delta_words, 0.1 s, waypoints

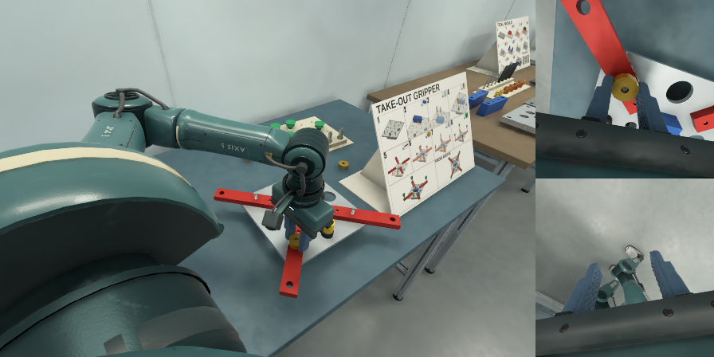R 485 357 -226, 0 100 0, -5 0 -100, 60. L 59 433 326, 0 100 0, -62 0 78, 29. Base. Head 50 40. Camera 523, 0 64 77, 100 0 0

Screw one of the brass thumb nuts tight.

R right 0 tipaway 0 L away 1 cw 1 close 28 B499500500 E498500
